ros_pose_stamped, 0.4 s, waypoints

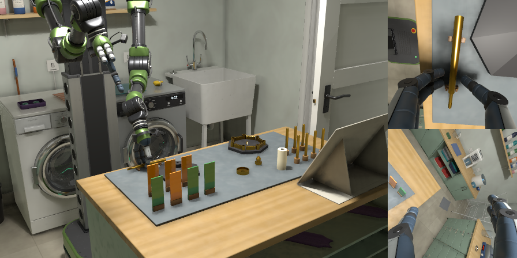R 845 -225 1328, 80 -4 -59, 53 -42 74, 126, tips 0 -75 146, 12 74 147, -12 74 147. L 560 -17 885, 0 0 -100, 100 0 0, 30, tips 0 24 146, 12 -23 146, -12 -23 146. Base. Camera 2022 -680 1573, -80 50 -32, 53 85 -2
right_pose: {position: {x: 0.8452, y: -0.2254, z: 1.3279}, orientation: {x: 0.756, y: 0.475, z: 0.370, w: 0.258}}
right_gripper: {position: 0.1261}
right_thumb: {thumb_x: 0.0000, thumb_y: -0.0749, thumb_z: 0.1456}
right_index: {index_x: 0.0115, index_y: 0.0737, index_z: 0.1467}
right_middle: {middle_x: -0.0115, middle_y: 0.0737, middle_z: 0.1467}
left_pose: {position: {x: 0.5604, y: -0.0173, z: 0.8845}, orientation: {x: -0.707, y: -0.707, z: 0.000, w: 0.000}}
left_gripper: {position: 0.0296}
left_thumb: {thumb_x: 0.0000, thumb_y: 0.0240, thumb_z: 0.1455}
left_index: {index_x: 0.0115, index_y: -0.0228, index_z: 0.1462}
left_middle: {middle_x: -0.0115, middle_y: -0.0228, middle_z: 0.1462}
base: {forward: 0.0000, left: 0.0000, turn_left: 0.000}

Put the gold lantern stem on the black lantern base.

right_pose: {position: {x: 0.8445, y: -0.2247, z: 1.3285}, orientation: {x: 0.755, y: 0.475, z: 0.370, w: 0.259}}
right_index: {index_x: 0.0115, index_y: 0.0736, index_z: 0.1468}
right_middle: {middle_x: -0.0115, middle_y: 0.0736, middle_z: 0.1468}
left_pose: {position: {x: 0.5599, y: -0.0174, z: 0.8815}, orientation: {x: -0.706, y: -0.709, z: -0.002, w: 0.000}}
left_gripper: {position: 0.0302}
left_thumb: {thumb_x: 0.0000, thumb_y: 0.0242, thumb_z: 0.1456}
left_index: {index_x: 0.0115, index_y: -0.0231, index_z: 0.1463}
left_middle: {middle_x: -0.0115, middle_y: -0.0231, middle_z: 0.1463}
base: {forward: -0.0002, left: -0.0004, turn_left: 0.000}
